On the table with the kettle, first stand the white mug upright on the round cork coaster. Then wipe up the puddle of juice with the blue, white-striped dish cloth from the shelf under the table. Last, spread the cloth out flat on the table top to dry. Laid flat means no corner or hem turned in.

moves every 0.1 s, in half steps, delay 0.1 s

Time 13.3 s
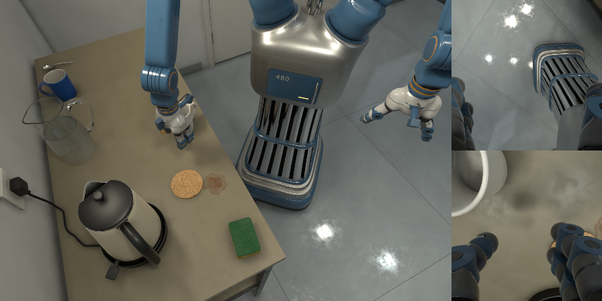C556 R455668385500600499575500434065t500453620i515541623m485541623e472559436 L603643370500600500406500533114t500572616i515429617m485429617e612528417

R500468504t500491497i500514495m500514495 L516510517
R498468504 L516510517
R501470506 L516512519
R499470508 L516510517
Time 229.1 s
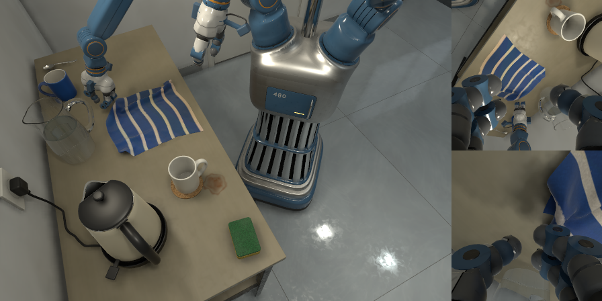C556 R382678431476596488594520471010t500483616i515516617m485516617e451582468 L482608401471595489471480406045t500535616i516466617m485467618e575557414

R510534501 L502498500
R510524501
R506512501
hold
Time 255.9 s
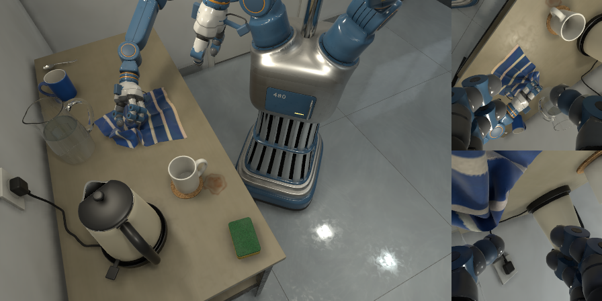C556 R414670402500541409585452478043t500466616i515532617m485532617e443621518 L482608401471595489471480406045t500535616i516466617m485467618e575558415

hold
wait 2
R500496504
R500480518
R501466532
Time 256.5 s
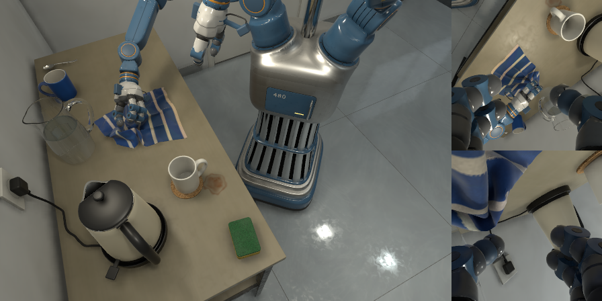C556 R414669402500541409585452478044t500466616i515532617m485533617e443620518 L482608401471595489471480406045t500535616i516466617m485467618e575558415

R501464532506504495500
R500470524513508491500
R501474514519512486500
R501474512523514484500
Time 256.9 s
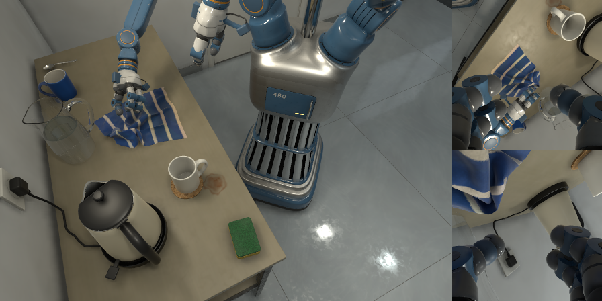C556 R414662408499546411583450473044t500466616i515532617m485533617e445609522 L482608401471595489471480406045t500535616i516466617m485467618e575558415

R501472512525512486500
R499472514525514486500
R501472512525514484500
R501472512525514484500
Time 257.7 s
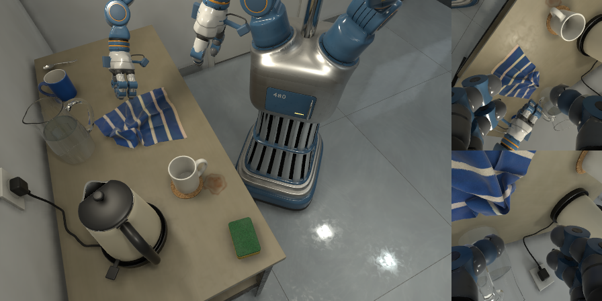C556 R414650414496575434561450439044t500466616i515532617m485533617e455572504 L482608401471595489471480406045t500535616i516466617m485467618e575558415

hold
hold
R501504490503526484500
R500510480505554469500
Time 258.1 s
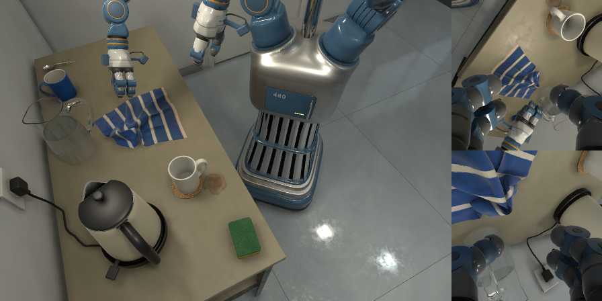C556 R414650414496576435560450437044t500466616i515532617m485533617e456570503 L482608401471595489471480406045t500535616i516466617m485467618e575558415

R500512474507562465500
R500510476505564465500
R498510476505564467500
R500512476507562467500
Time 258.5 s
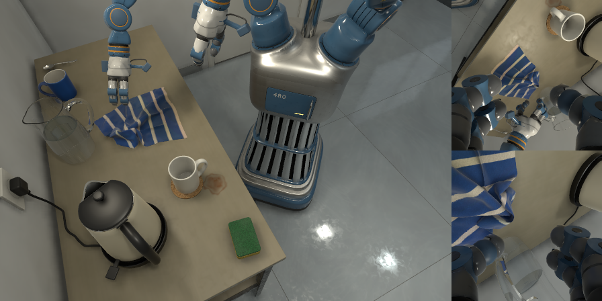C556 R414652409488581442513444418044t500466616i515532617m485533617e459565491 L482608401471595489471480406045t500535616i516466617m485467618e575558415

R500514474507564465500
R500516476505564465500
R498518478503564468500
R498520478501566470500
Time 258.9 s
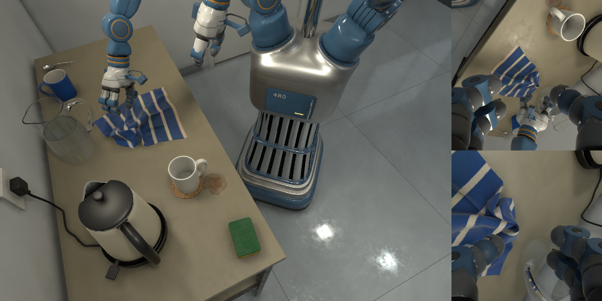C556 R413656403485587453459451423044t500466616i515532617m485533617e462563477 L482608401471595489471480406045t500535616i516466617m485467618e575558415

R500520478499566472500
R500522478500566474500
R498524478498566474500
R498526478497566472500
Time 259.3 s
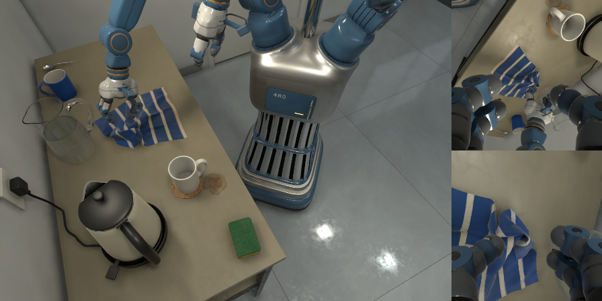C556 R413660398483591462418466455044t500466616i515532617m485533617e465565464 L482608401471595489471480406045t500535616i516466617m485467618e575558415

R498526480497568472500
R498526478500568474500
R498526478500566474500
R500524478498560474500
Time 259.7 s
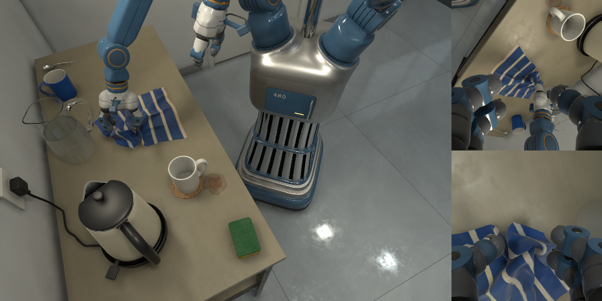C556 R412666393485594469401485504044t500466616i515532617m485533617e467570453 L482608401471595489471480406045t500535616i516466617m485467618e575558415

R499514488499538484500
R500504498
hold
hold
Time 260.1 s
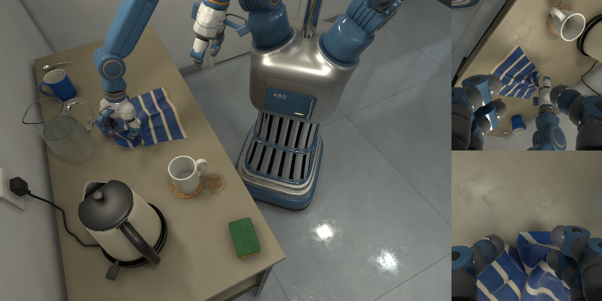C556 R412670390488595472406498533044t500466616i515532617m485533617e468575447 L482608401471595489471480406045t500535616i516466617m485467618e575558415

R497498510498518500500
R492496519496538500500
R492494521494542499500
R492496521494542499500
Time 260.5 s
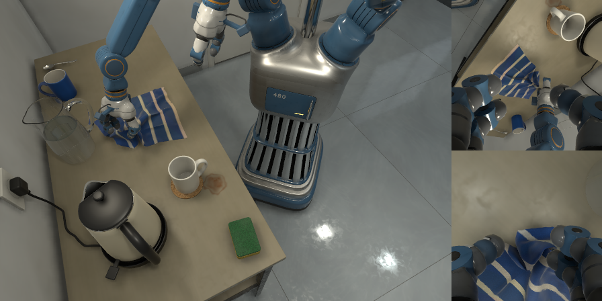C556 R411669392484595473411498546044t500466616i515532617m485533617e469573446 L482608401471595489471480406045t500535616i516466617m485467618e575558415

R492498521496544498500
R492498521496542500500
R494508519496534500500
R495520514496526500500
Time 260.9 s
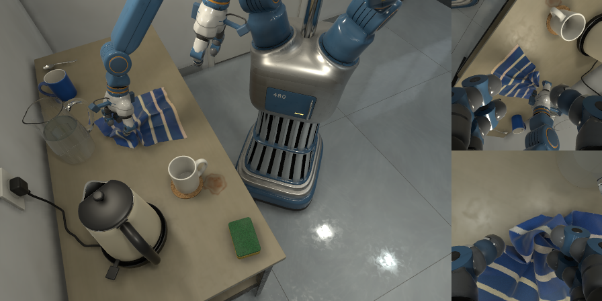C556 R409669397476594476431502572044t500466616i515532617m485533617e473571445 L482608401471595489471480406045t500535616i516466617m485467618e575558415

R497532508498516500500
R498540504
R498538502
R500532502
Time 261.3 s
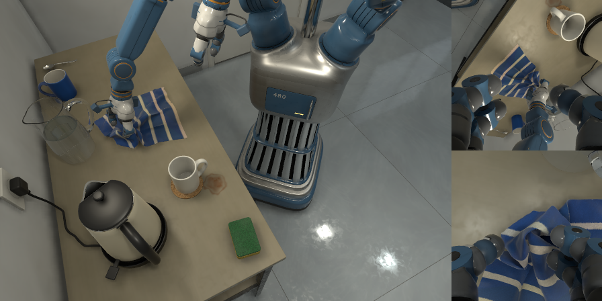C556 R409676399474594477441503581044t500466616i515532617m485533617e472574442 L482608401471595489471480406045t500535616i516466617m485467618e575558415

R500518502
hold
hold
Rt500503500i500498500m500497500
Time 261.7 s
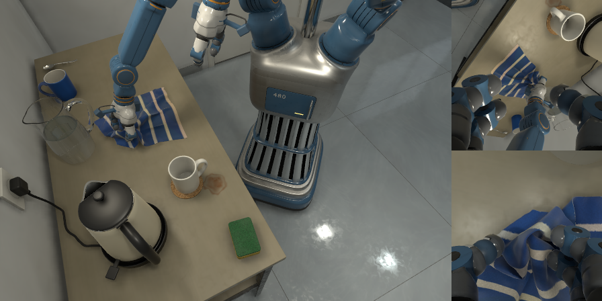C556 R408680399474594477441503581044t500466616i515532617m485533617e471576442 L482608401471595489471480406045t500535616i516466617m485467618e575558415

Rt500505500i500495500m500495500
Rt500505500m500495500
Rt500505500i500495500m500495500
Rt500505500i500495500m500495500
Rt500505500i500495500m500495500
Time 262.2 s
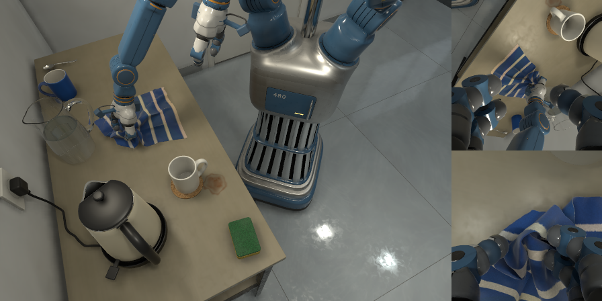C556 R408680399474594477441503581035t500471616i515528617m485528618e471576442 L482608401471595489471480406045t500535616i516466617m485467618e575558415

Rt500505500i500495500m500494500
Rt500506500i500495500m500494500
Rt500506500i500495500m500494500
Rt500506500i500495500m500494500
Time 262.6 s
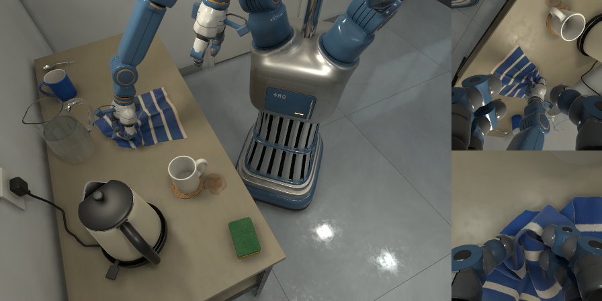C556 R408680399474594477441503581024t500477616i515523617m485523618e471576442 L482608401471595489471480406045t500535616i516466617m485467618e575558415

Rt500506500i500495500m500494500
Rt500506500i500495500m500494500
Rt500506500i500495500m500493502
Rt500506500i500494500m500492502
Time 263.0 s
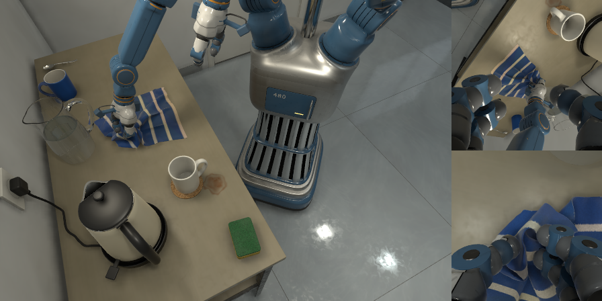C556 R408680399474594477441503581012t500483616i515518618m485517618e471576442 L482608401471595489471480406045t500535616i516466617m485467618e575558415

Rt500506499i500493502m500491500
Rt500506499i500493502
Rt500506499i500492500m500493497
Rt500505500
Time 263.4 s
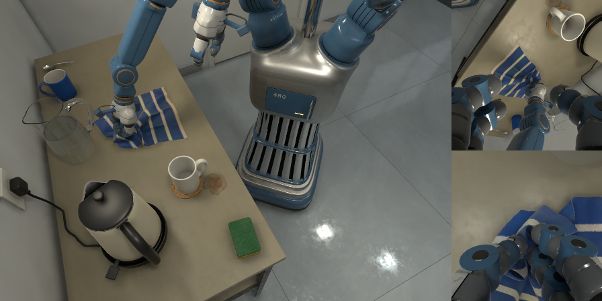C556 R408680399474594477441503581000t500490616i515513620m485510620e471576442 L482608401471595489471480406045t500535616i516466617m485467618e575558415

Rt500505500i500494498
hold
hold
hold
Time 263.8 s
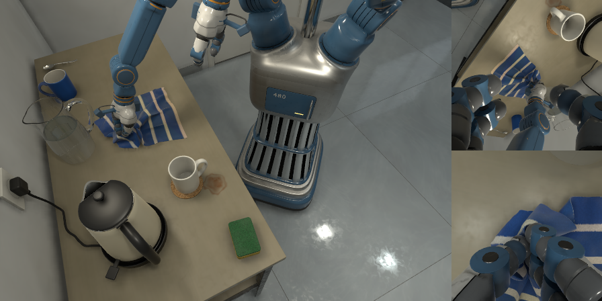C556 R408680399474594477441503581000t500494617i515508620m484509620e471576442 L482608401471595489471480406045t500535616i516466617m485467618e575558415

Rm501500500
Ri500501500
Rt500505497i500499500m501498499
Rt500507496i500497499m501495498
Rt500509494i500495498m501493497
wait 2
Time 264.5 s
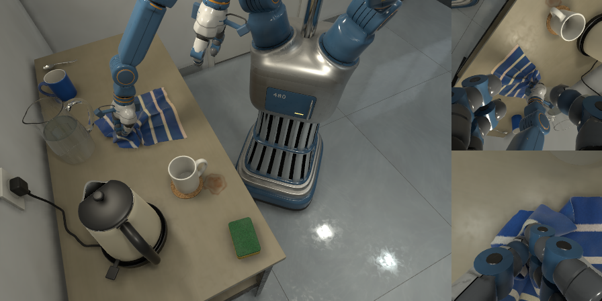C556 R408680399474594477441503581000t500496616i516507619m483509620e471576442 L482608401471595489471480406045t500535616i516466617m485467618e575558415

hold
hold
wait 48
R504482502
R508466501500500498500
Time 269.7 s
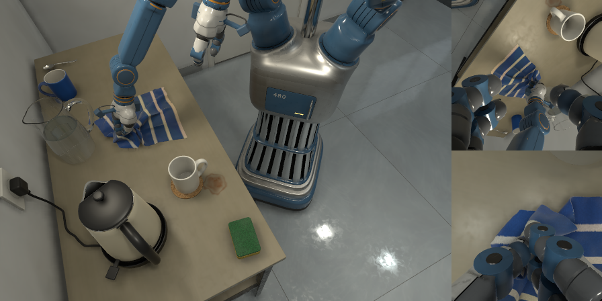C556 R409680399474594477441503581000t500498615i516507619m481508619e471576442 L482608401471595489471480406045t500535616i516466617m485467618e575558415

R510460501
R510460503496500496500
R512462503489502493500
R513462507485504491500
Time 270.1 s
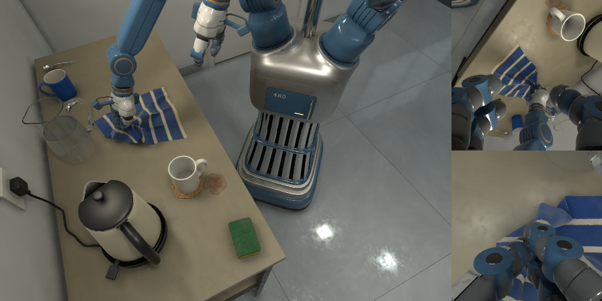C556 R411671399476594475441506581000t500498615i516507619m481508619e473571445 L482608401471595489471480406045t500535616i516466617m485467618e575558415

R515462507483504491500
R515466507485504491500
R508478503491504495500
R502492500496502498500
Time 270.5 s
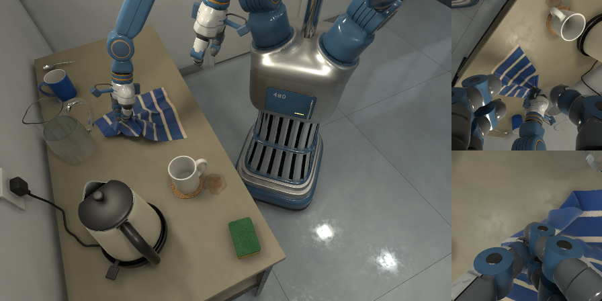C556 R414663401480592465444519581000t500498615i516507619m481508619e472564454 L482608401471595489471480406045t500535616i516466617m485467618e575558415

hold
hold
R500500502
hold
hold
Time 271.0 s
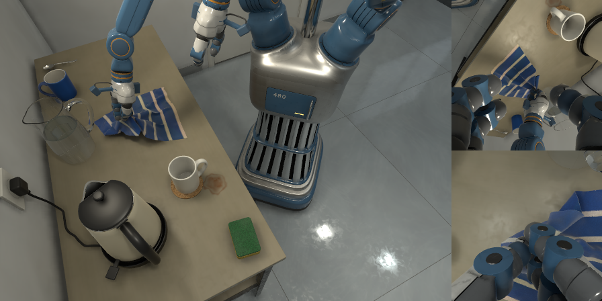C556 R414663401480591464445520581000t500498615i516507619m481508619e472564455 L482608401471595489471480406045t500535616i516466617m485467618e575558415

hold
hold
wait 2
R502502500486502497500
R502504500472504497500
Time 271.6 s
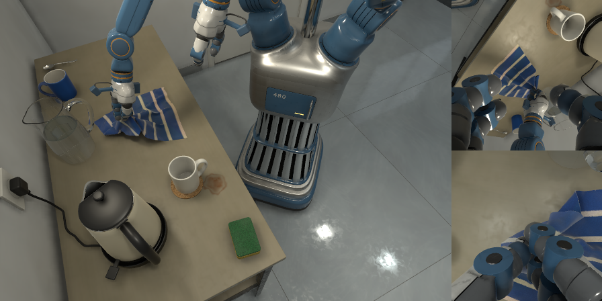C556 R414663401480591464445520581000t500498615i516507619m481508619e472564455 L482608401471595489471480406045t500535616i516466617m485467618e575558415

R498500504468504497500
R500500502467504495500
R500500500468504497500
R500500502470504497500
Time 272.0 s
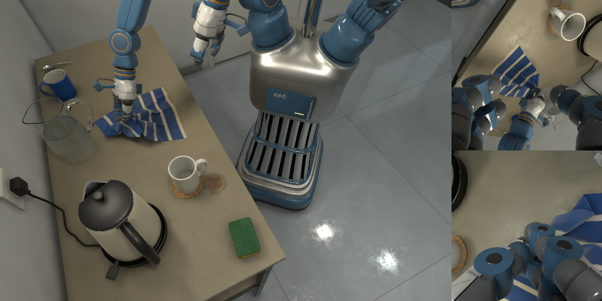C556 R414664401482582445448540576000t500498615i516507619m481507619e462566470 L482608401471595489471480406045t500535616i516466617m485467618e575558415

R500502502470504497500
R500504500472504497500
R496500502471502495500
R498498502469500493500
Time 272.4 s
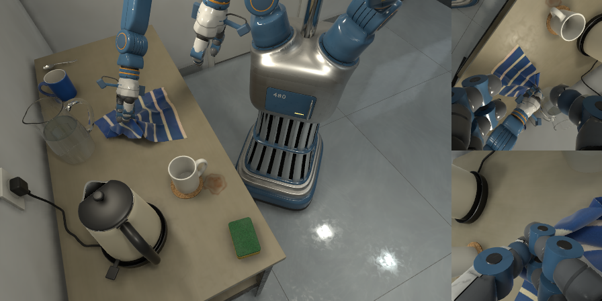C556 R414665400482569429452557567000t500498615i517507619m481507619e450577491 L482608401471595489471480406045t500535616i516466617m485467618e575558415

R498498500467500491500
R498502500467500489500
R500504500467500489500e485594554
R500504500467500489500
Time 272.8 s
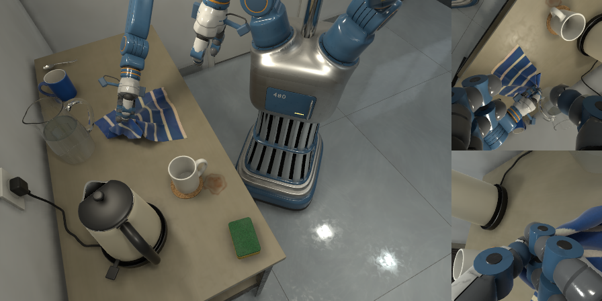C556 R414665401486551415457574552000t500498614i517507619m481507619e444597509 L482608401471595489471480406045t500535616i516466617m485467618e575558415

R500504500467500489500
R502506500467500491500
R502504500473500492500
hold
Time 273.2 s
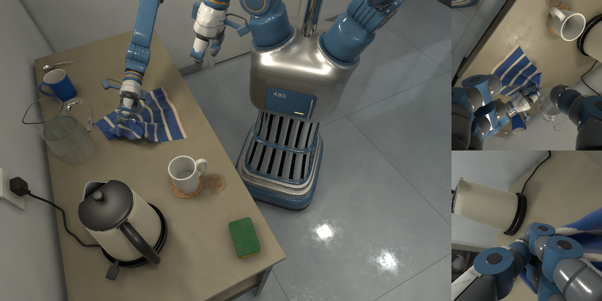C556 R414666401489530405463588531000t500498614i517507619m481507619e443615517 L482608401471595489471480406045t500535616i516466617m485467618e575557414

hold
hold
R500500500
hold
hold
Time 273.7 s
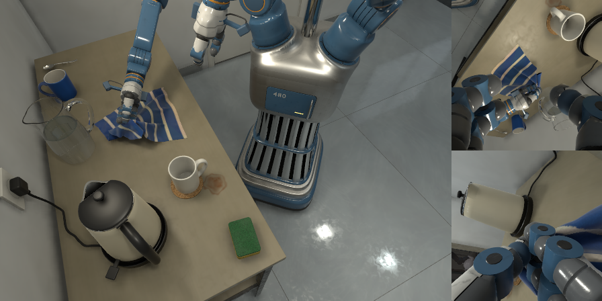C556 R414667401490525404465590527000t500498614i517507619m481507619e443619518 L482608401471595489471480406045t500535616i516466617m485467618e575557414

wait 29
R499506492
R501514486
R500516482
R501516484
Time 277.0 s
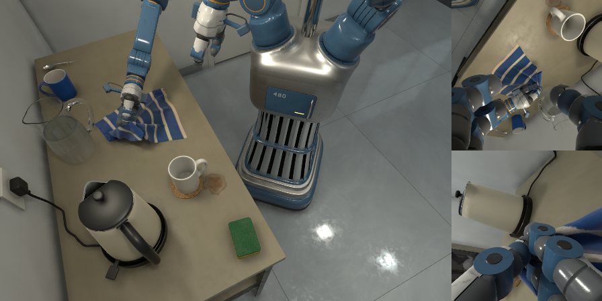C556 R414668399490525404465590527000t500498614i517507619m481507619e443621517 L482608401471595489471480406045t500535616i516466617m485467618e575557414

R501516484
R501514484
R501514484
R501516484
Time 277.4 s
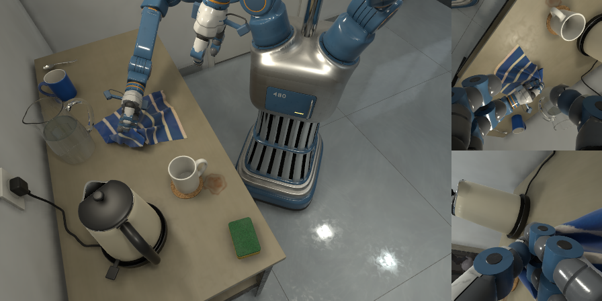C556 R414672395490525404465590527000t500498614i517507619m481507619e442625514 L482608401471595489471480406045t500535616i516466617m485467618e575557414

R501516484498500500500
R501514486
R499508492
hold
